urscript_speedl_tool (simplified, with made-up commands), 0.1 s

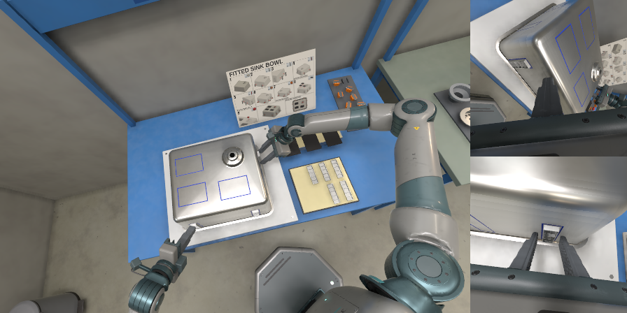R -3 956 404, -53 84 -10, -19 0 98, 46. L -269 814 68, 18 71 69, 17 -71 68, 0. Base. Camera 1018, -12 91 39, 99 13 0

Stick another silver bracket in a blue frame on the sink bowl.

right: speedl(in_tool([-0.046, -0.025, -0.068, 0.10, -0.14, 0.22]), a=5)
right: rq_move(164)
left: speedl(in_tool([0.000, 0.000, 0.000, 0.00, 0.00, 0.00]), a=5)
left: rq_move(255)
set_base([0.000, 0.000, 0.00])
